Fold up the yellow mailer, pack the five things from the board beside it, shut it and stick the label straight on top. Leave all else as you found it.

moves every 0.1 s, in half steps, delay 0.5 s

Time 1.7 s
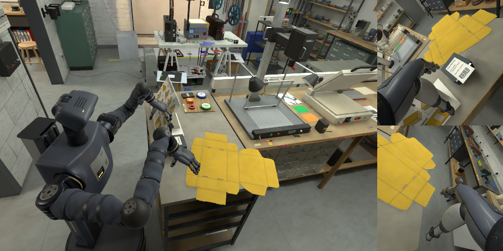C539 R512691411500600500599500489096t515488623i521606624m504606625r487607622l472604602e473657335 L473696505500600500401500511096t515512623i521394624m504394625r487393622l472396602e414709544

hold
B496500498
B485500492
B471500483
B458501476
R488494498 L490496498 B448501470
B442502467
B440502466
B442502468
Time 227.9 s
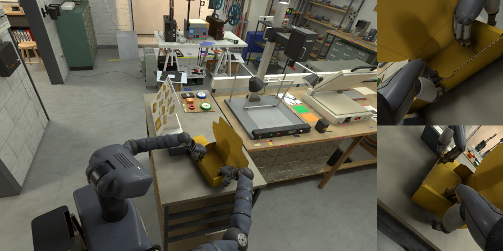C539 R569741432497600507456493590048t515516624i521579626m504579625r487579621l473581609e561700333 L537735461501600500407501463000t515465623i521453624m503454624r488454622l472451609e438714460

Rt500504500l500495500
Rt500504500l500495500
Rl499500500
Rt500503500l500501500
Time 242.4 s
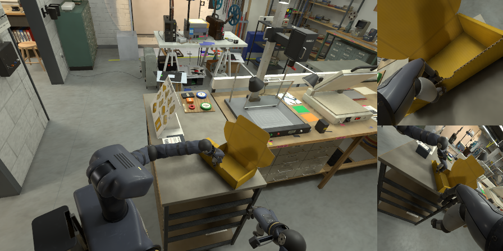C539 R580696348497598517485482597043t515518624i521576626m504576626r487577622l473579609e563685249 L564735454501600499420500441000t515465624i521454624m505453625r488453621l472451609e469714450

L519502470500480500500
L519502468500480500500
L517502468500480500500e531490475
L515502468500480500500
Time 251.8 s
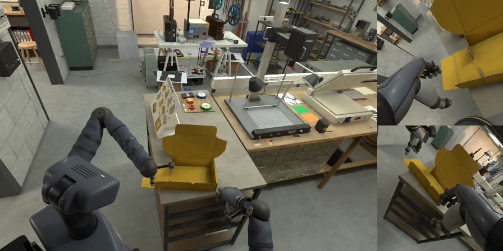C539 R554697367493598516459482590043t515518624i521576626m504576626r487577622l473579609e562684267 L472718415500600501527500404069t515495625i521410625m504411625r488410622l472409609e418643435

hold
R498500502 Lt500501500r500502500l500501500
R496502512 L502500498502504500500t500495500i500503500m500502500e504492494
R495504524 L506500496504506500500t500498500m500503500r500503500l500503500
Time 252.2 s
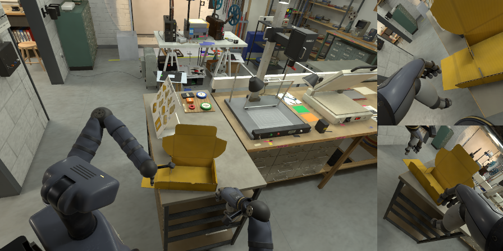C539 R553696367493598516459482590043t515518624i521576626m504576626r487577622l473579609e562684267 L471718415500600501527501404069t515495625i521410625m504411625r488410622l472409609e418643435

R493506536498502500500 L506500492504510500500t500493500i500505500r500503500e512486490
R489510546 L506502492506512500500t501480498i500512500m500507499r500505500l499502499
R483512554498502498500 L508502490508514500500t500497500i500504500m500504500l499499499
R479514560498502498500 L510502490508516500500t500491499i500507500m500506500r500506500l500503499
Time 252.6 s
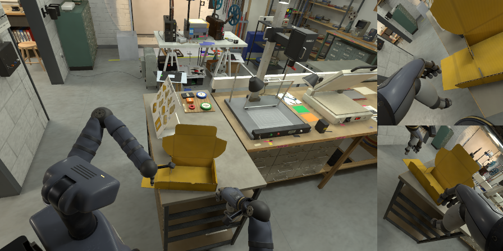C539 R553696368493598516459482590043t515518624i521576626m504576626r487577622l473579609e562684268 L471718415500600501527501404069t515495625i521410625m504411625r488411622l473411609e418643434

R481512562498504498500 L510502490508516500500t499505500i501500500
R483512560498504498500 L510502488508516500500t500499500i500503500m500503500
R483512560498502498500 L510500488508516500500t500499500i500502500m499500500r500504500l500504500
R481514560498502498500 L510500488508516500500t501489498i500506499m500502499r500506500l499506500
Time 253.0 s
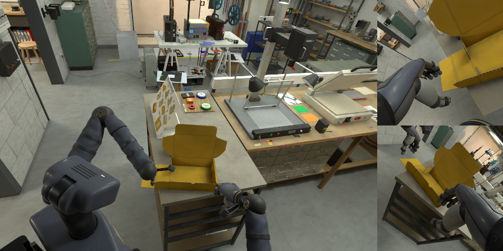C539 R551698376493599515460484590043t515518624i521576626m504576626r487577622l473579609e564685277 L473718413501600505519505402047t516481624i521420625m504417625r488416622l473416610e421641433

R481516560498502498500 L510502488508516500500t500497500i500504500m500505500l499503500
R481514562498502498500 L510502488508516500500t500498500i500505500r500505500l500504500
R481512562498504498500 L510502488508516500500t499500501m500504501r500504500l500504500
R483510562498504498500e491490558 L510502488508516498500i500505500m500504500r500506500
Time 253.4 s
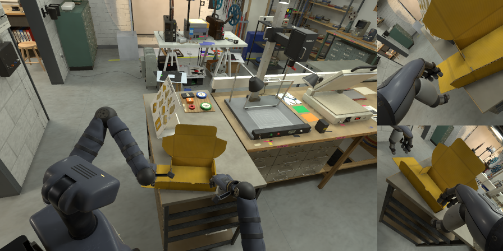C539 R547701391495599513462486591043t515518624i521576626m504576626r487577622l473579609e565686291 L475719411502599512505512401045t515482624i521423625m504421625r488421622l473419609e425640431

R483512562 L508502488508516498500t500497500i500504500m500505500l500504500
R483514562498502500500 L510502488508516500500t500496500i500505500m500505500r500506500l500505500
R483520560498502498500 L510502490508516500500i500505500m500505500e518490488
R487526556498502498500 L510506490508514500500t500497500i500505500m500505500r500506500l500505500
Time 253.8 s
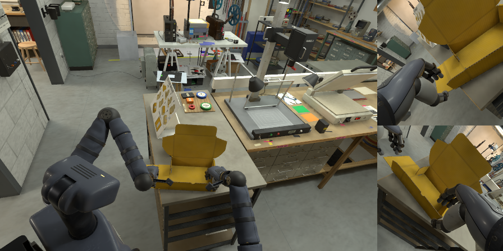C539 R543704403496599511463489592043t515518624i521576626m504576626r487577622l473579609e564687304 L477719409503598517495517402035t515477624i521428625m504425625r488427622l473424609e429639429

R487532552496504498500 L508508492506514500500t500497500i500505500m500505500l500505500
R489538548496504498500 L508510492506514500500t500496500i500505500m500505500r500505500l500506500
R489544544496502498500 L508512494506512500500t500496500m500505500l500506500
R491548540494502496500 L508516494504508500500t500496500m500505500
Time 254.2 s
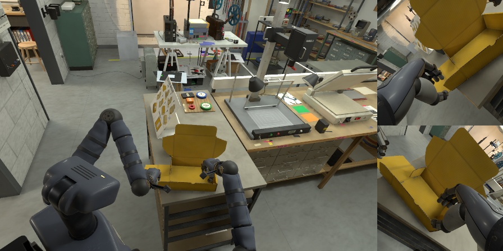C539 R539708418497600508465491593043t515518624i521576626m504576626r487577622l473579609e561686317 L480720406506597523481524405024t515473624i521435625m504432625r488435622l472431609e432638426

R493552536494502496500 L508520496504506500500t500496500
R493554534496502498500 L506524500504506500500t500495499i500503499m500501499
R493556528498502498500 L504526504t501486495i500508497m500503498
R492556520498502498500 L504530504500502500500t500497499i500501500m500501500
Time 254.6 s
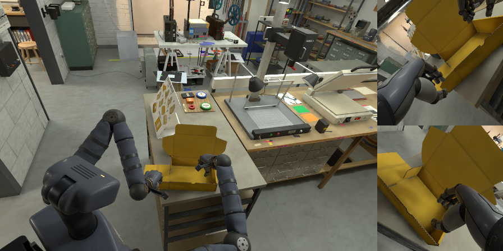C539 R537716429498600505467495594043t515518624i521576626m504576626r487577622l473579609e556687328 L482722405509596527472529408014t515469624i521441625m504438625r488440622l472437610e435639425

R496554514 L504530502t501493498i500503499m500503500
R500550508 L504528502t501489496i499506498m500504499
R500542504 L504522502
R498534502 L502516502t499508503i500496501m500497501e504520506
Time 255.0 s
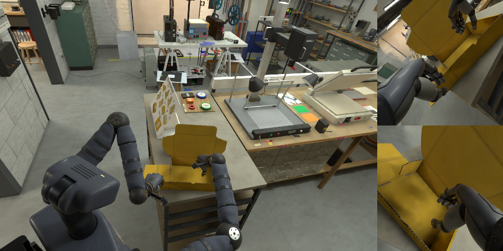C539 R536726435499600501468499595043t515518624i521576626m504576626r487577622l473579609e551691335 L483726405510595529469531410006t515464624i521443625m504442625r488441622l472440610e439642424

R500524500e500504500 L500508502
R500520500
R502516498 Li500498501
R500514498
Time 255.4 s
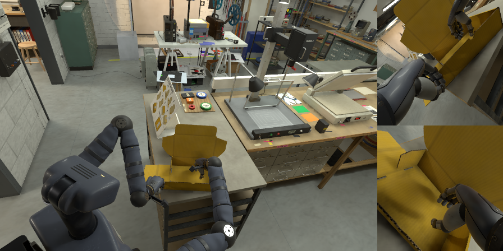C539 R535738438500600500468500595043t515518624i521576626m504576626r487577622l473579609e549697337 L484732405510595529468531410000t515455621i521446624m504446624r488441622l472440610e442646425

R500516498498500500500t501499500
hold
hold
Ri500501500m500501500
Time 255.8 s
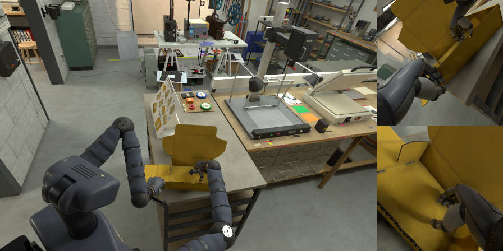C539 R535743438500600501468499595043t515518624i521576625m504576625r487577622l473579609e549698337 L484734406510595529468531410006t515464624i521442625m504442625r488441622l472440610e442648426

hold
hold
Rt502499501 L502502502
Ri500501500
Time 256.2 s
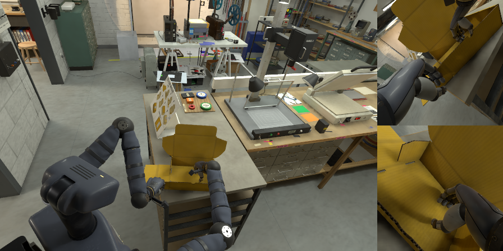C539 R535743438500600501468499595043t514518624i521576625m504576625r487577622l473579609e549698337 L484734405510595529468531410007t515464624i521441626m504442625r488441622l472440610e442648426

L502500502
Rt502498501 L502500502
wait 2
L502502508
R502516498t503497500 L504504514500502500500
L504504518500504500500e482506514
L502502520502506500500e476512521
L500500520502512498500
Ri500500501 L498500518500516498500e465506525
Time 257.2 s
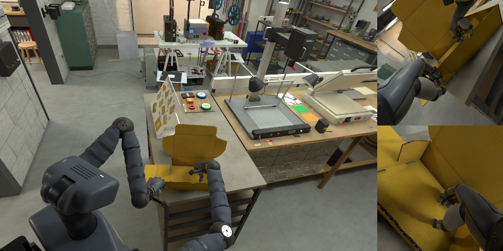C539 R535743438501600500468500595043t514518625i521577625m504577625r487577622l473579609e548697337 L484734406510595529468531410007t515464624i521441626m504442625r488441622l472440610e442648426

L496500518500516500500
L494502518502516500500m499498501
Rt503497501 L498502518502518500500m499497501
L500500518500518500500
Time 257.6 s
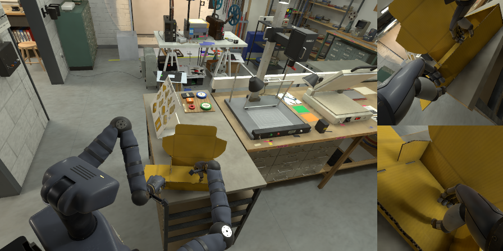C539 R535743438500600500468500595044t515518624i521576625m504576625r487577622l473579609e549698337 L485734410513595529462532413006t515464624i521441626m504443625r488441622l472440610e437650429

L500500518500518498500m500497501
Ri500500499 L500502518500518498500m500497501e456508519
L502502516500518500500e452514521
L504502516500518500500
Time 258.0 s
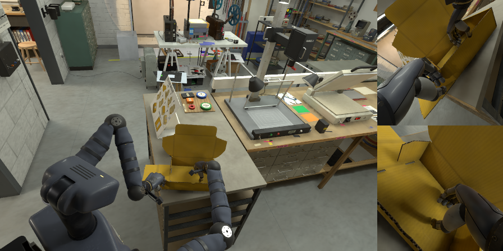C539 R535743438500600501468499595044t515518624i521576626m504577625r487577622l473579609e549698337 L484734413517595528451533419007t515464624i521441626m504443625r488441622l472440610e430649433

L504500514502518498500e454512517
Rt502496500 L504500512502518498500e452518519
L504500512500518498500
L504500512500518500500e454514513
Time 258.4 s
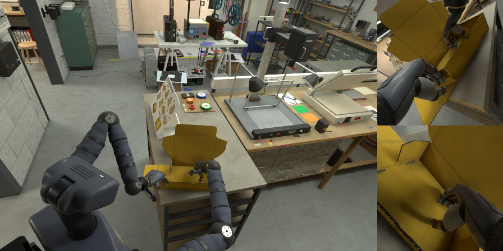C539 R535743438500600500468500595044t515518625i521576625m504577625r487577622l473579609e549698337 L484734416520594526442533426007t515464624i521441626m504441625r488441622l472440610e421650437

L504502512500516500500
L506502512500516498500e454518511
L506502512500518498500
Ri500501501 L506500512500518498500m501499500e456518507
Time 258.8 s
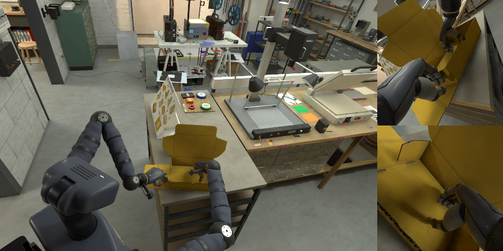C539 R535743438501600500468500595044t515517624i521576625m504576625r487577622l473579609e548698337 L485734419525594524432535436007t515464624i521441626m504441625r488441622l472440610e411653440

L508500510500518498500e458518507
L508500510500518500500e460518505
L508502510500518500500
L508502512500518498500e466516503
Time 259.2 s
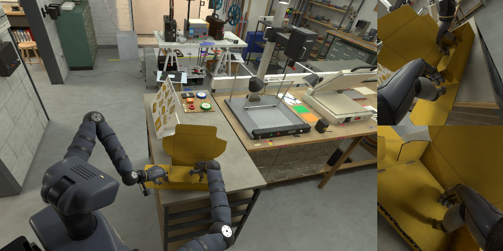C539 R535743438500600500468500595044t515517624i521576625m504576625r487577622l473579609e549698337 L486734421529593521425536444008t515464624i521441626m504441625r488441622l472440610e402656442

L508502512500518498500
L510500510500518500500m499500501e474514501
Ri499502500 L512500508500518500500
Rt502497501 L514502508500518500500e484510500
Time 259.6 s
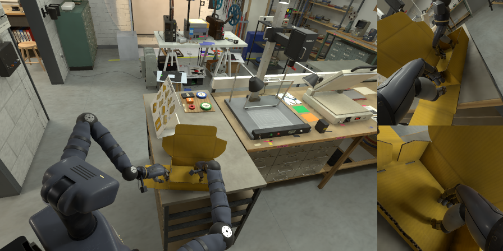C539 R535743438500600501468499595044t515517624i521575626m504577625r487577622l473579609e549698337 L488734422532593517419536455008t515464624i521441626m505441625r488441622l472440610e394659443

L516500510500516502500m500501499
Ri500502500 L516500510498516502500i501498500e494502500
Ri500502500 L518500510498518502500
L518502508500518502500e502502500
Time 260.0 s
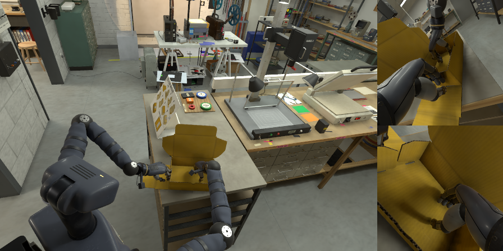C539 R535743438500600501468499595044t515517624i521575626m504577625r487577622l473579609e549698337 L489734424534593513413537466007t515464624i521443625m504441626r488441622l472440610e388662444

L520502506500516502500i500497501
Ri501501500 L520500506498516502500
L520500504500518502500
Rt502497500 L520500502500518502500
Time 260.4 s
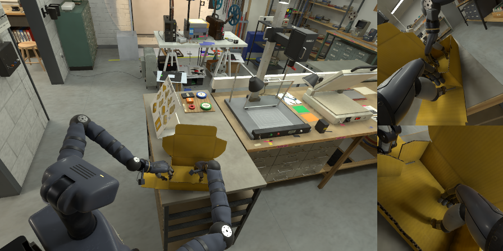C539 R535743438500600500468500595044t515517625i521577625m504577625r487577622l473579609e548697337 L493734426535593508409536478006t515464624i521443625m504442625r488441622l472440610e387662444

L520502500500518502500
L520502500500518502500
L518502498500516502500
L518500498500516502500
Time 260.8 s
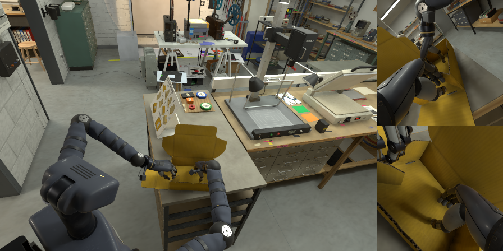C539 R535743438500600500468500595045t515517625i521577625m504577625r487577622l473579609e548697337 L496734426534594504407534490007t515464624i521441625m504442625r488441622l472440610e389660443

L516500496500518502500
L514500494500518502500
Ri500500501 L512500490500516502500i500499500
L510502492500514502500i499500500
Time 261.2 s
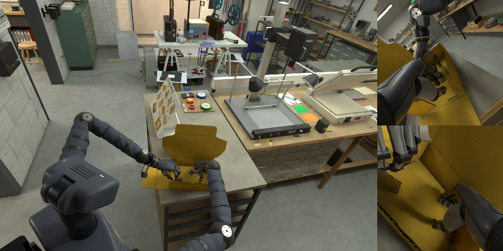C539 R535743438500600500468500595045t515517624i521577625m504577625r487577622l473579609e549698337 L500734426533594499406533502007t515464624i521441626m504442625r488441622l472440610e394657443

L508502494500510502500i500501500
Rt501498501 L508500496500508500500
hold
Li500499500
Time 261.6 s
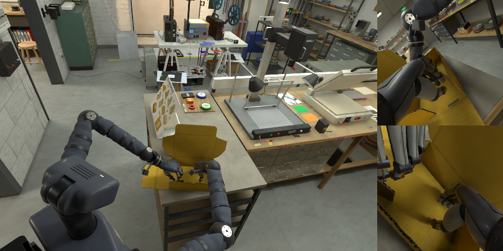C539 R535743438500600500468500595045t515517624i521577626m504577625r487577622l473579609e549698337 L503734424531595495406532516007t515464624i521441625m504442625r488441622l472440610e400653442

Ri499500499
hold
hold
Rt501497500 L500502502500498500500
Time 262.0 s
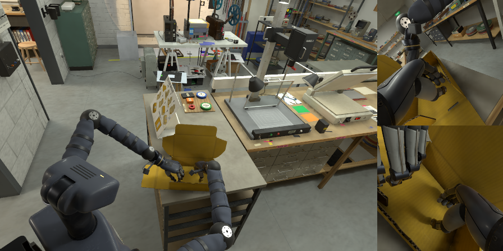C539 R535743438500600501468499595045t515517625i521577626m504577625r487577622l473579609e549698337 L504734423531595494407531520007t515464624i521442625m504442625r488441622l472440610e402652441

Ri501500500 L500502504500496500500
L498500504500494500500
L496500506500494500500
L496500506500492500500
Rt501498500 L496502506498490500500
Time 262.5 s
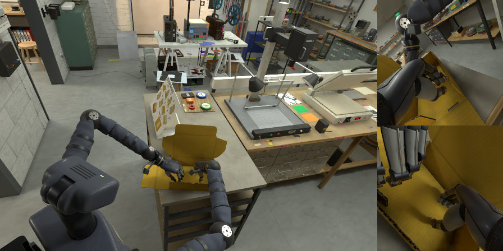C539 R535743438500600500468500595044t515517625i520577625m504577625r487577622l473579609e548697337 L504734423531595494407531520007t515464624i521442625m504442625r488441622l472440610e402653442

L494502506498490500500
L492500506500490500500
L492500504500492498500
Ri500500501 L494502506500492498500
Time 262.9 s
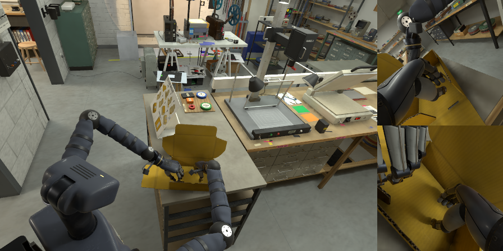C539 R535743438500600500468500595044t515517624i521576625m504577625r487577622l473579609e548697337 L503734424531595495407532516007t515464624i521441625m504442625r488441622l472440610e400653442

L494504506500490500500
Rm500499501 L492502504500490500500
L492500504500490500500i501501500
Rm500499500 L492500504500490500500
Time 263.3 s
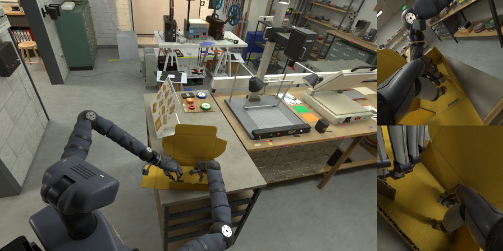C539 R535743438500600500468500595045t515517624i521576625m504577625r487577622l473579609e549698337 L502734425532595497406532509007t515464624i521441625m504442625r488441622l472440610e397655442

Rt500499501 L494502502500490498500
L494502500500492498500e490506500
Ri500501500 L492502500500492500500
L492500502500490500500i499499500
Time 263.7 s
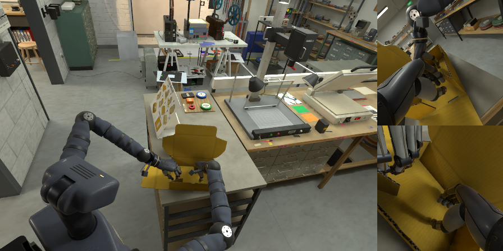C539 R535743438500600501468499595045t515517624i521576626m504577626r487577622l473579609e549698337 L500734426533594499406533502007t515464624i521441625m504442625r488441622l472440610e394657443

Rm500501500 L492502500500490500500
L492502500500490500500i499499501
L492502500500492498500
L492500500500492498500
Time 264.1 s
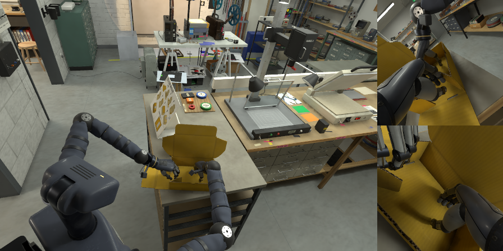C539 R535743438500600501468499595044t515517625i521576626m504576626r487577622l473579609e549698337 L498734426534594501406534496007t515464624i522442625m504442625r488441622l472440610e391658443

Rt500498500 L492500500500490500500
Ri500500499 L494502500500490500500
L494502498500490500500i501500499
L492502496500490498500e488520502
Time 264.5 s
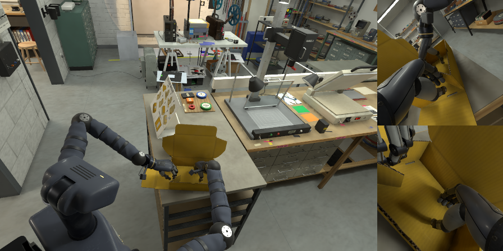C539 R535743438500600500468500595044t515517625i521576626m504576625r487577622l473579609e549698337 L496734426534594504407535488007t515464624i521441626m504442625r488441622l472440610e389660443

L492502498500492498500e486526502
Ri500500501 L492502498500492500500
L492502496500490500500
Rt501499500 L492502496500490498500
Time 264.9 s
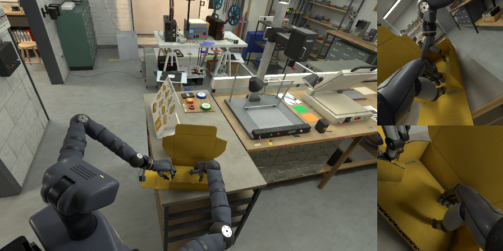C539 R535743438500600500468500595044t515517624i521576625m504577625r487577622l473579609e549698337 L494734426534594507408535481007t515464624i521442626m504442625r488441622l472440610e387662443

L494502496502490498500
L494502498502490500500
L494502496500492500500
L494502496500492500500
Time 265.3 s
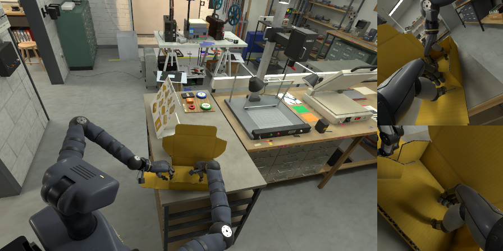C539 R535743438500600500468500595044t515517624i521576625m504576625r487577622l473579609e549698337 L492734426535593509410536476007t515464624i521442625m504442625r488441622l472440610e385666444

L494502496500492500500
L496502498500490500500
L498502498500490500500
L498502496500490500500
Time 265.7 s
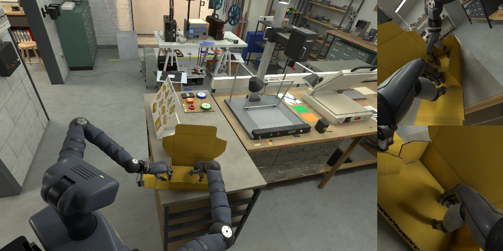C539 R535743438500600501468499595045t515517624i521576626m504576625r487577622l473579609e549698337 L490734425535593512412537469007t515464624i521442625m504442625r488441622l472440610e385668444

Ri500500499 L498500498500490500500
L498500498498492502500
Rm500499500 L498502496498492502500
L498502496500490500500
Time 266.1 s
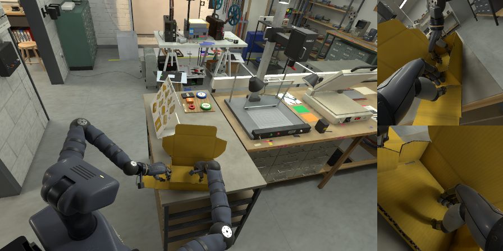C539 R535743438500600501468499595045t515517624i521576626m504576625r487577622l473579609e549698337 L489734424534593515415537463007t515464624i521442625m504442625r488441622l472440610e386669444

Ri500500501 L498502496500490500500
L498500498500492502500
Rt501500501 L500500498500494502500
L500500498500496500500
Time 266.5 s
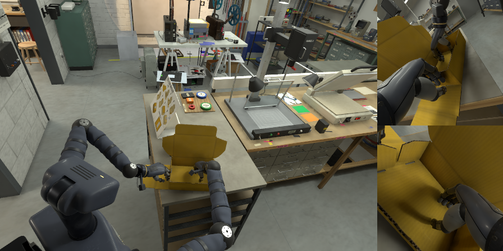C539 R535743438500600500468500595044t515517624i521576625m504577625r487577622l473579609e549698337 L488734423533593516417537457007t515464624i521442625m504442625r488441622l472440610e388669445

hold
Rm500501500
Rt501499500
hold
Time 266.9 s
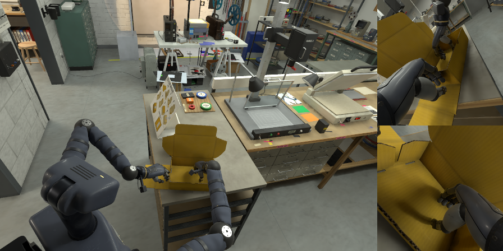C539 R535743438500600500468500595044t515517624i521576625m504576625r487577622l473579609e549698337 L487734422531593519420536452007t515464624i521442625m504442625r488441622l472440610e390670445

Lt500502500i500499500m500499500r499499500l500498500
L492502504500504498500
L482502506502508496500t500503500i500497500m500497500r500497500l500497500
L474502509502512492500
L468500511502516488500t500504500i500496500m500496500r500496500l500496500
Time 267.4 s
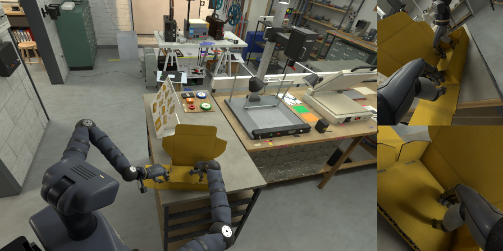C539 R535743438500600500468500595044t515517624i521576626m504576625r487577622l473579609e549698337 L487734422531593519421537451007t515464624i521441625m504442625r488441622l472440610e390670445

L460500511504520488500m500497500
Ri500500499 L456500511504522486500t500504500i500496500m500496500r500496500l500496500e389536465
L454502513504522486500t500503500m500497500r500497500
L456502513504522486500t500504500i499496500m500496500r500496500l500496500
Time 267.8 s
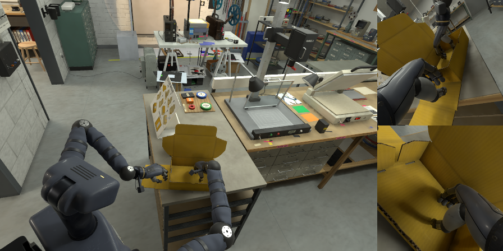C539 R535743438500600500468500595044t515517624i521576626m504577625r487577622l473579609e549698337 L484734423535592518420540456013t515467624i521439625m504439625r488439622l473437610e383672444

L458502513504524484500t501504500m500496500r500496500
Ri500500501 L460502511502522484500t501504500i500496500m500496500r500496500l500496500
L466502509502516488500t500504500i500496500m500496500r500496500l500496500
L474502507502512494500
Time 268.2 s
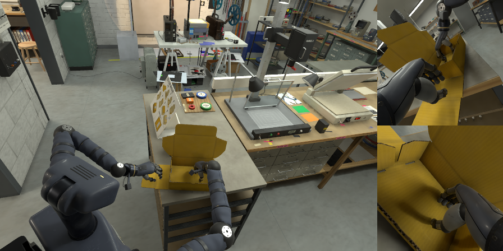C539 R535743438500600500468500595044t515517624i521576625m504577625r487577622l473579609e549698337 L475734425547587515418549470021t514471624i522435625m504435625r487434622l473432610e360678437

L482500506502510494500
L484502506500510492500
L484506504500508496500
hold
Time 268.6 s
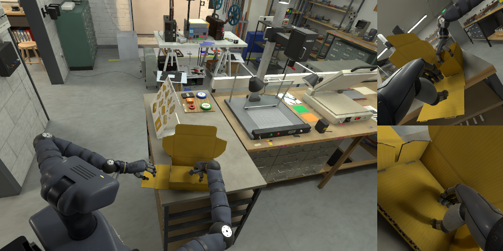C539 R535743438500600500468500595044t515517624i521576625m504577625r487577622l473579609e549698337 L466733427558581509421559485032t515477624i521429625m504429625r487429622l473427610e344682427

L500500502
hold
hold
hold
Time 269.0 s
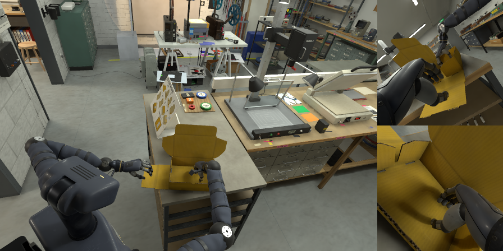C539 R535743438500600500468500595044t515517624i521576625m504577625r487577622l473579609e549698337 L462734427562579506422562490034t515478624i521429625m504428625r487428622l473426610e340683422

Le500502498
hold
Le500502498
Le500500500
Rt500499500 Le500500500
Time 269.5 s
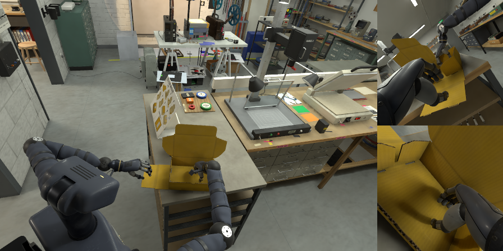C539 R535743438500600500468500595044t515517624i521576625m504577625r487577622l473579609e549698337 L462734428562579506422562490034t515478624i521429625m504428625r487428622l473426610e339683422

Le500500500
Le500500500
Le500500500
Le500500500
